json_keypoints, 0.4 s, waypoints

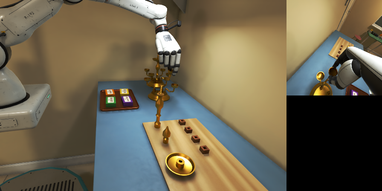R 791 64 190, 18 11 -98, -4 -99 -11, 17, tips 21 38 176, 22 90 178, 10 64 89, -14 61 79, -31 60 72. Base. Camera 393 -678 392, 29 87 -39, 95 -30 5
{"arm": {"points": [770.0, 51.0, 307.3, 792.0, 82.2, 192.0, 790.5, 45.1, 187.7], "thumb": [21.2, 38.2, 176.1], "index": [21.5, 90.2, 177.6], "middle": [9.5, 63.7, 89.5], "ring": [-14.2, 61.2, 79.3], "little": [-31.2, 59.9, 71.8]}, "base": [0.0, 0.0, 0.000]}

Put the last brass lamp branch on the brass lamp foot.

{"arm": {"points": [683.6, 110.1, 268.4, 719.4, 107.6, 153.4, 710.1, 87.2, 153.1], "thumb": [22.6, 59.3, 170.4], "index": [24.8, 68.9, 170.9], "middle": [9.4, 63.1, 89.9], "ring": [-14.4, 61.5, 79.0], "little": [-30.5, 59.5, 72.3]}, "base": [0.0, 0.1, 0.000]}
